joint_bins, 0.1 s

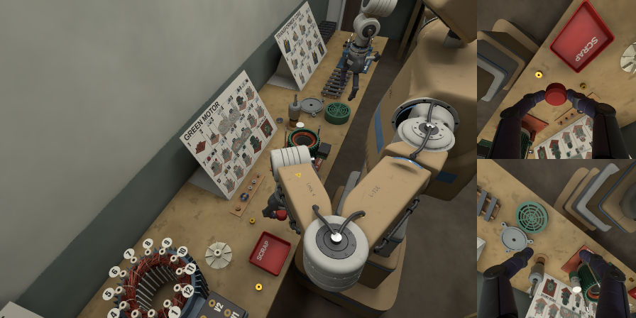R joints 157 1 -147 144 -14 12 83, 242 -171 213, 5 3 -100, -56 83 0, 75, tips 0 -46 146, 0 46 147. L joints 90 79 -94 136 -77 -5 8, 270 368 117, 11 -13 -98, 74 67 -1, 28, tips 0 22 145, 0 -23 146. Torso joints 543. Base. Camera 124 762 862, 38 -54 -76, -87 -48 -9

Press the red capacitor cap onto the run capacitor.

128 128 128 128 128 128 128 153 128 128 128 128 128 128 130 118 130 121 126 131 129 27 128 128 128 128 128 128 128 128 128 128
